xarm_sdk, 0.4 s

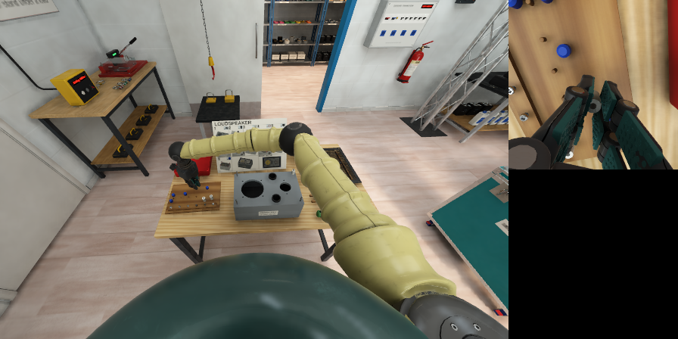R 694 262 64, 0 -1 -100, 86 -51 1, 11. Base. Head -5 48. Camera 129 -5 782, 67 -6 -74, -9 -100 0
arm.set_servo_cartesian([694.0, 262.5, 64.2, 179.6, 0.1, 59.5])
arm.set_gripper_position(83)
base.move(0.0, 0.0, 0.0)
head.move(-5.0, 48.0)

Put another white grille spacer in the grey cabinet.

arm.set_servo_cartesian([663.7, 178.0, 114.2, 179.9, 0.4, 59.5])
arm.set_gripper_position(0)
head.move(-4.9, 48.0)
